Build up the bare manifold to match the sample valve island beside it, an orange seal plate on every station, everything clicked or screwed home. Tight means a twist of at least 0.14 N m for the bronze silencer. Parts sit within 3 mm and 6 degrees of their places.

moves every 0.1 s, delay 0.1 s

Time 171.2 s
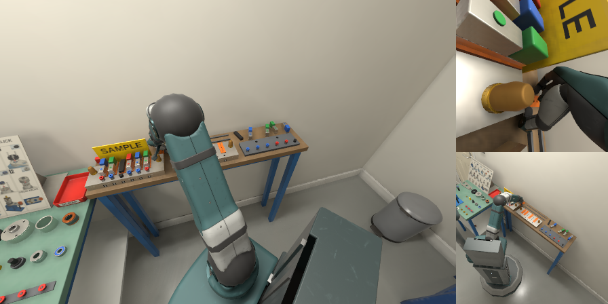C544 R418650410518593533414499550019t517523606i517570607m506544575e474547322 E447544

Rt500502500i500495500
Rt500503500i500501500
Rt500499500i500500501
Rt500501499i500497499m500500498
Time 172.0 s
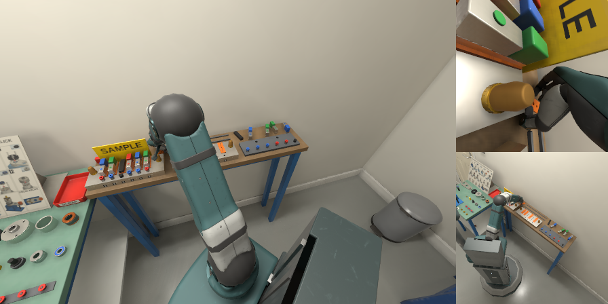C544 R418650410518593533414499550012t517526606i518564607m506544572e474547322 E447544

Rt501503500i501497500m500500497
Rt501503499i501496499m500500497
Rt501503499m500500497
Ri500495498m500500497
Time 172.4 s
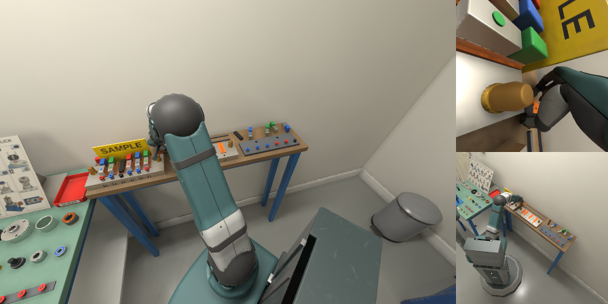C544 R418650410518593533414499550010t517528606i518563608m506544568e474547322 E447544

Ri500496499
Rt500500499i500498499m500500501
R500500500t500498500i501501500m500500502
Rt499496500i500503500
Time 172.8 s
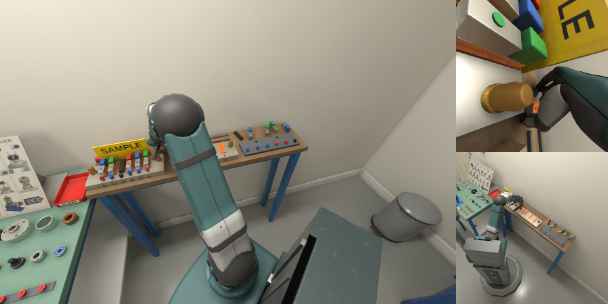C544 R418650410518593533414499550010t518528606i518563608m506544566e474547322 E447544

R501498500t499494500i500506500
R501490500t499491501i499511500m500500503
R500483500i498509500m500500505
R500486500t500496500m500500505
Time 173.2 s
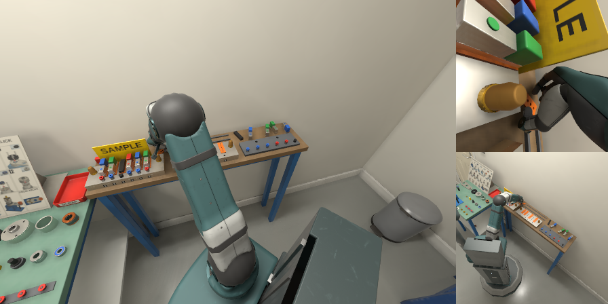C544 R418647410518593533414499550022t517520607i517572608m506543569e475546321 E447544

Rm500500504
hold
hold
R500493500499503502500t500504500i501496500
